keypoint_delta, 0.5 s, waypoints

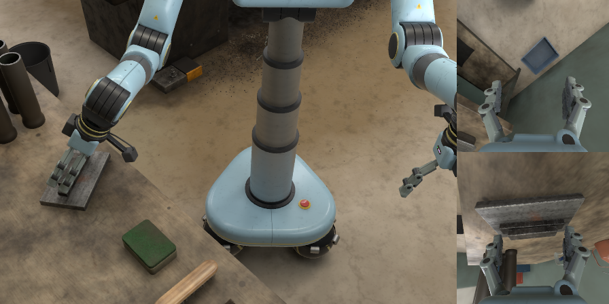R -344 758 682, -53 85 3, -17 -7 -98, 102. L 394 699 559, 0 100 0, 100 0 -2, 104. Camera 799, 0 72 69, 100 0 0

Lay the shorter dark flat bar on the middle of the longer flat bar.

R501469501497501501496496492 L500500500
